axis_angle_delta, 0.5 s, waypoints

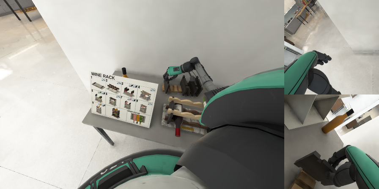R 511 -485 112, 30 2 -95, 46 87 16, 8, tips 15 35 124, 24 57 125, 7 58 125, -10 40 61, -21 39 55. L 484 355 567, 0 0 -100, -100 0 0, 96, tips 15 12 123, 21 -106 124, 4 -106 125, -13 -107 122, -28 -104 102. Base. Head -27 50. Camera 80 -35 656, 55 -29 -78, -45 -89 1

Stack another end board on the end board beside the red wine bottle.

right position: 0.1 -0.1 7.7; rotation: 0.88 -0.44 -0.17 0.1; gripper: 0.0; thumb: 0.1 1.1 -0.3; index: -0.1 -0.6 -0.2; middle: 0.0 -0.5 -0.2; ring: 0.0 0.1 -0.4; little: 0.0 0.1 -0.3
left position: 0.0 0.0 0.0; rotation: 0.63 -0.57 0.53 0.1
base: 0.0 0.0 0.0
head: 0.1 0.0
